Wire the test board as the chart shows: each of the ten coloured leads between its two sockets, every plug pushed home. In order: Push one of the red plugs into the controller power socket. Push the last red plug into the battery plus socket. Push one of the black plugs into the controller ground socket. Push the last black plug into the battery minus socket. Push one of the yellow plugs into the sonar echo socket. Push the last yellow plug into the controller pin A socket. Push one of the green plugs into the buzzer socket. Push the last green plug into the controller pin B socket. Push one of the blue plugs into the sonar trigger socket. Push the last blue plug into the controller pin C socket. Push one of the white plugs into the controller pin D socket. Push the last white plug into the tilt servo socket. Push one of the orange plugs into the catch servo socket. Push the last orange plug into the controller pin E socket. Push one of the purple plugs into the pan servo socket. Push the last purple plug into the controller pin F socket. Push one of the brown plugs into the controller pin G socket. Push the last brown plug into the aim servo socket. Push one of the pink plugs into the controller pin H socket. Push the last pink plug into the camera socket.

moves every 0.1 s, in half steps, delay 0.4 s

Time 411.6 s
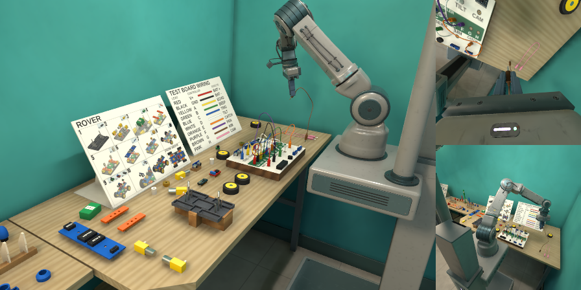C523 R587596631522598501498500600010e562510549

R447548467494524469500
R452554469493522471500
R456558470493522473500
R463564469494520478500
R471568468492516481500
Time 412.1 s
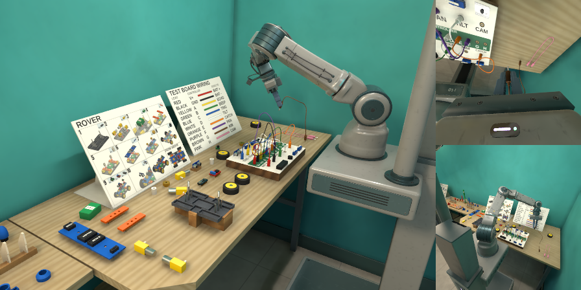C523 R572607622546588492519499598010e544529543

R483566462493512486500
R494558459495510488500
R504550455498506493500
R512542454499504498500
R521530452e487506462
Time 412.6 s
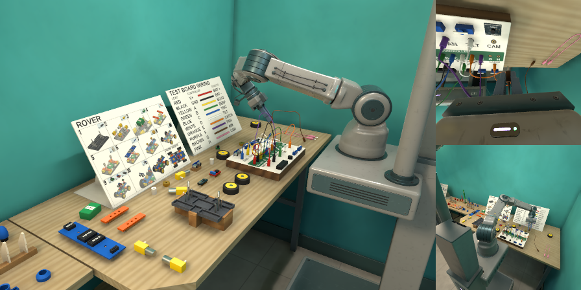C523 R563623614561576478535500594010e537550544

R525520453e488502460
R522512462
R517506474
R510504486
R504502493
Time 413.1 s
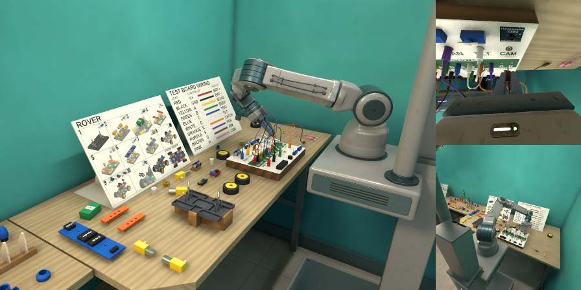C523 R566634602563573473539500592010e533557537

hold
hold
hold
hold
hold
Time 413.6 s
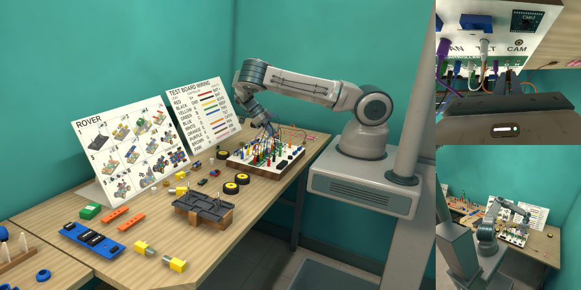C523 R568636598563573473539500592010e532556534

hold
hold
hold
hold
hold
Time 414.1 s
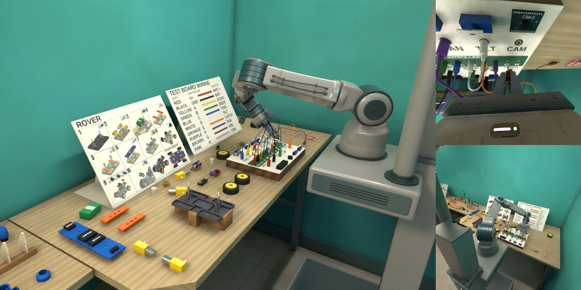C523 R568636598563573473539500592010e532556534

hold
hold
hold
hold
hold
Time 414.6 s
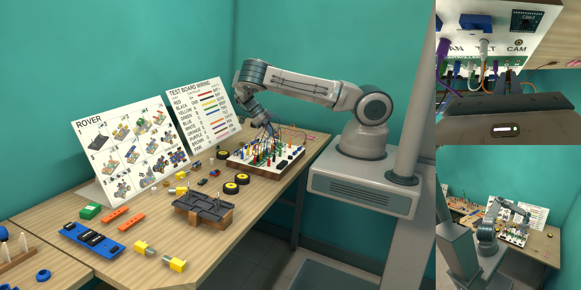C523 R568636598563573473539500592010e532556534

hold
hold
hold
hold
hold
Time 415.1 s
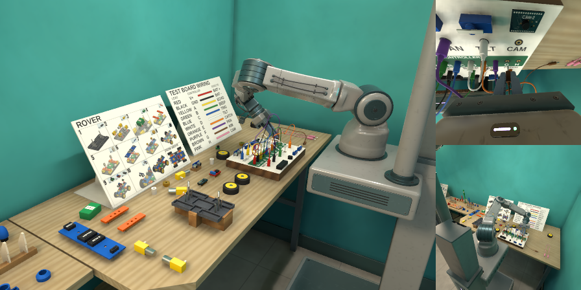C523 R568636598563573473539500592010e532556534

hold
hold
hold
hold
hold
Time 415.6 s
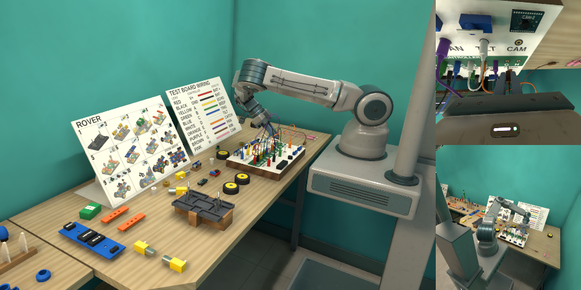C523 R568636598563573473539500592010e532556534

hold
hold
hold
hold
hold
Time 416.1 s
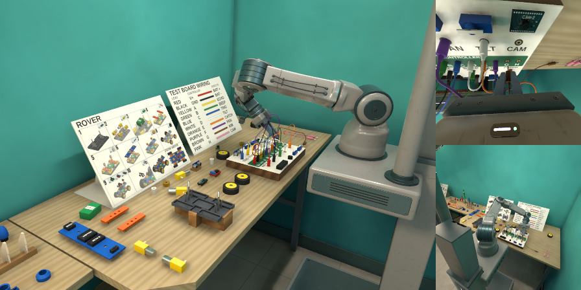C523 R568636598563573473539500592010e532556534

hold
hold
hold
hold
hold
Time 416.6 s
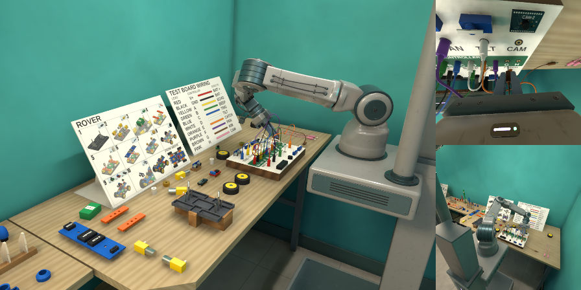C523 R568636598563573473539500592010e532556534

hold
hold
hold
hold
hold
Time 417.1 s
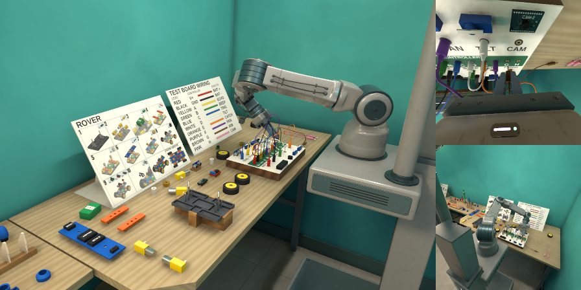C523 R568636598563573473539500592010e532556534

hold
hold
hold
hold
hold
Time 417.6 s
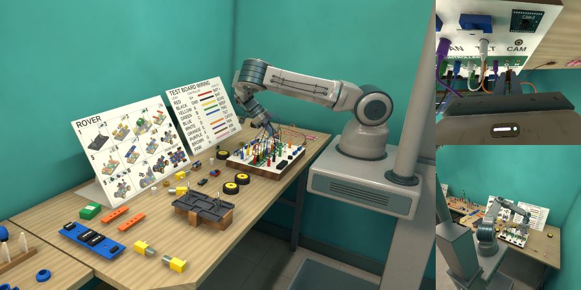C523 R568636598563573473539500592010e532556534

hold
hold
hold
hold
hold
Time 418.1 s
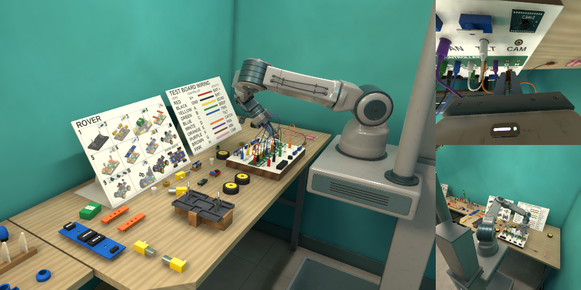C523 R568636598563573473539500592010e532556534

R500504500
R500508500
R500512500
R500512500
R500512500
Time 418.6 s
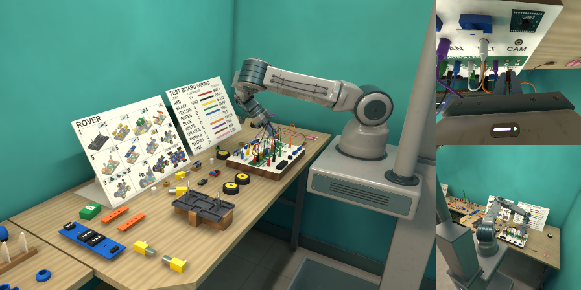C523 R568636598563573473539500592010e532556534

R500510500
R500510500
R500510500
R500512500
hold
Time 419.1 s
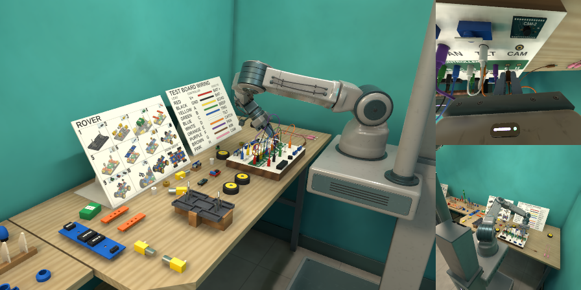C523 R568639598563573473539500592010e532557534

hold
R502504501
hold
hold
R502504501
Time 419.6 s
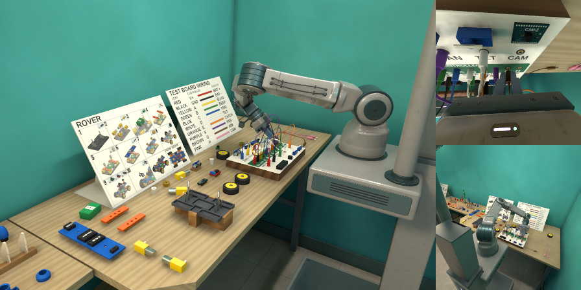C523 R568640598563573473539500592010e532559535

R502508501
R502510501
R502512501
R502514501
R502518501
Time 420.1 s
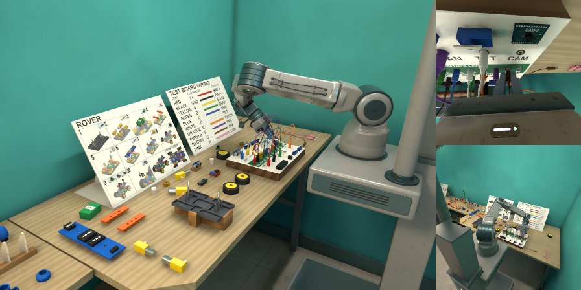C523 R568641598563573473539500592010e532559535

R502518501
hold
R502508501
R502506501
R502504501
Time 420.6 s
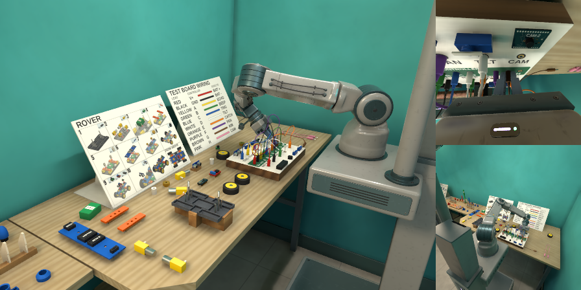C523 R568642598564572473539500592010e532560535

hold
hold
R500500500500500500500
hold
hold
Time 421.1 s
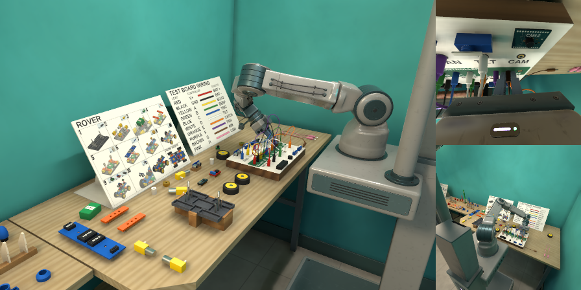C523 R568642598563572473539500592010e532560535

hold
R500500500500500500510
R502502501500500500508
hold
hold
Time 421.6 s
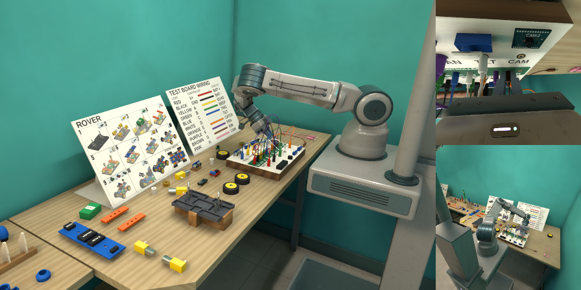C523 R568642598563572473539500592010e532560535

R498498501
R493492504
R483480508
R474466512502500501500
R470452519
R471442532501504502500
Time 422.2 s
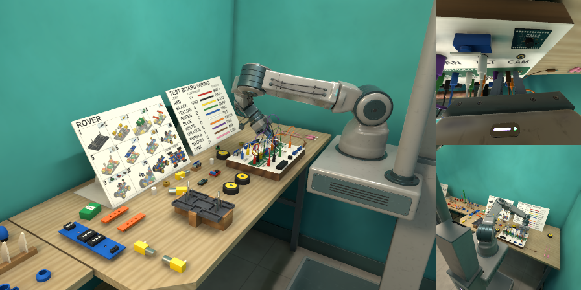C523 R568642598563572473539500592020e532560535

R482436545503508505503
R498436553504514509500
R511442551507520514500
R522448543510524517500
R525456531513526520500
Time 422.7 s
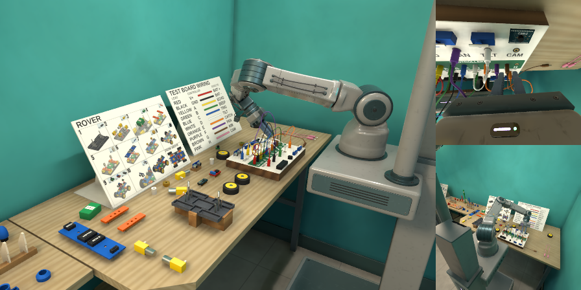C523 R562631603562574473541499591020e534554539

R526464519515528523500
R529468514517530523500e521452506
R530468510519530522500
R528468510520530520500
R528468510520530520500
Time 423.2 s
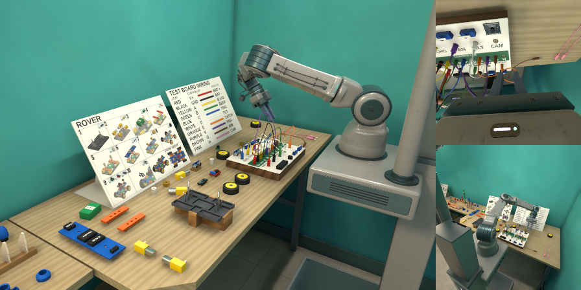C523 R565618614545584469557499582021e541542548

R530470512522530518500
R530474510523530516500
R531484506523528514500
R534494505523528514500
R534502505526530513500
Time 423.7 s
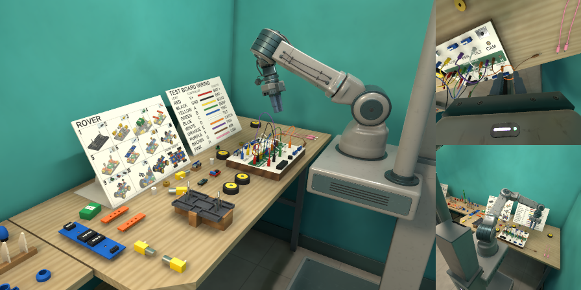C523 R572610616523594474575500566021e545532548

R536508503526530511500e504484485
R539514502526530511500e502490486
R539514502527530509500
R538514504527530507500
R538512504526530505500
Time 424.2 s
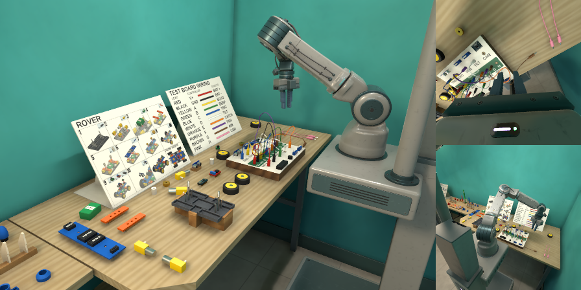C523 R581607619504600493591500541021e549522544

R538514504526530503500
R536518503528530503500
R534522503529528501500
R532528504529528499500e483518487
R527534507528530497500e474532489
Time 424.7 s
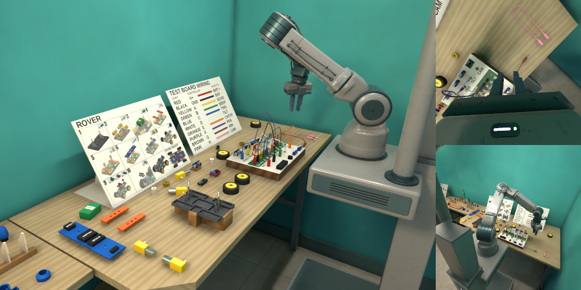C523 R590610619498599513598500518021e549520541

R521538506528530497500e470542488
R521542508528530495500e464554488
R523544506529530493500e460570487
R521544508529528493500e455584484
R521548508527526493500e453600481
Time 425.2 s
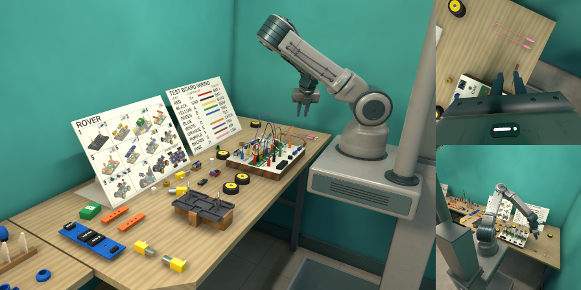C523 R599617621503593537600500492021e546523538

R521558508523524492500e458610485
R516570508519520492500e467616491
R513574507514516495500e476608496
R509568504507510496500e486592498
R506556502
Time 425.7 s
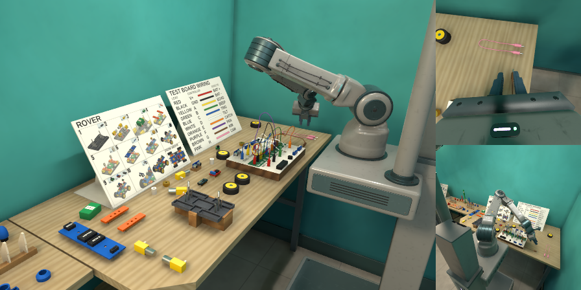C523 R604628623519581555594500467021e536542535

R502536501
R500518500
R498508499500500500500
hold
hold
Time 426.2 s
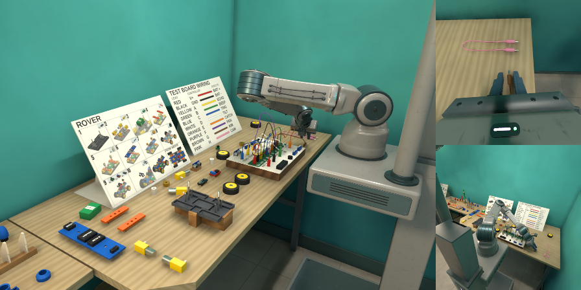C523 R607646624530574560590500456021e531568534

hold
R500500500
R500504500
R500510500
R500512500
R500512500
R500512500
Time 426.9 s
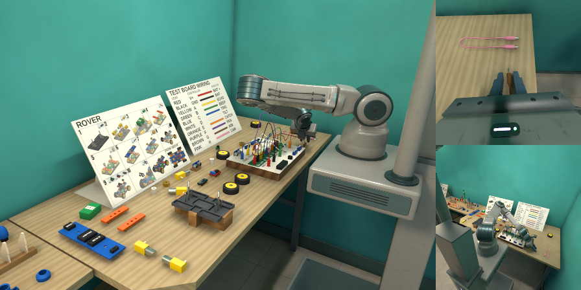C523 R607648624530574560590500456021e530569534

R500512500
R501510498
R501510498
R500510500
R500512500
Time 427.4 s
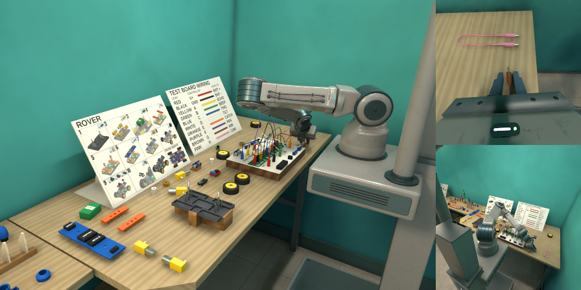C523 R607651624530574560590500456021e530571534

R500500500
hold
hold
hold
hold
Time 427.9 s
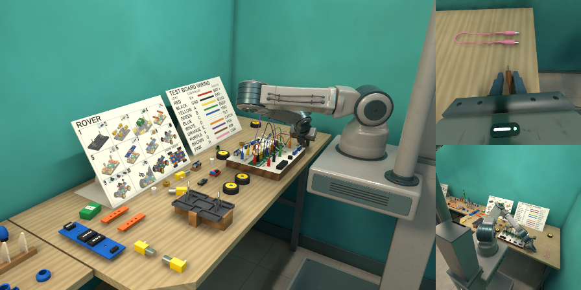C523 R607652624530574561590500456021e530574533

hold
R500500500500500500479
hold
hold
hold
hold
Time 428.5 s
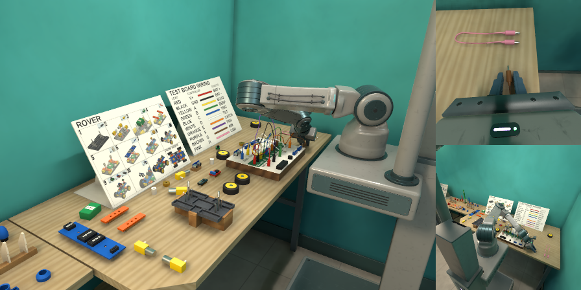C523 R607652624530574560590500456021e530573534

hold
R500498500
R500488500
R501474498498500501500
R501460496493500504500
R502450494486500507500
R503446490479502511500
R504448485471502515500e561340558
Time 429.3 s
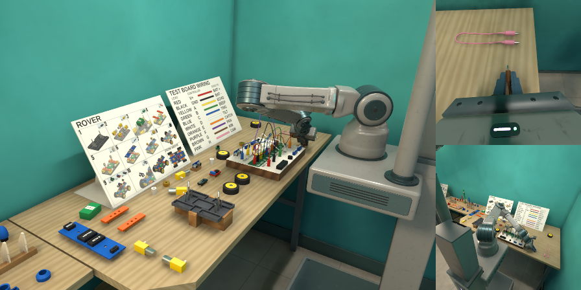C523 R607652624530574560590500456010e530572534

R506450485466502518500e580340558
R506450485464502519500e586358550
R504450485464502519500e577392537
R503452482464504519500
R502456478464504517500
